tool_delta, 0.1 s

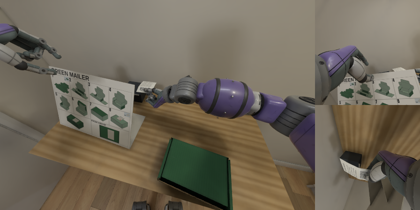R -54 347 377, -79 3 61, -3 99 -10, 0, tips 14 41 124, 17 50 125, 6 45 63, -10 42 56. L -294 149 281, 43 82 39, -1 44 -90, 22, tips 15 -21 124, 15 -72 125, 7 -44 75, -10 -40 66. Base. Head 0 50. Camera 1309, 0 76 64, 100 0 0

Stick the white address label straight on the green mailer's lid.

R502493481499500503500t503515494i503485493m500499500r500500500 L500500500t500500500i500500500m500500500r500500501 B500500500
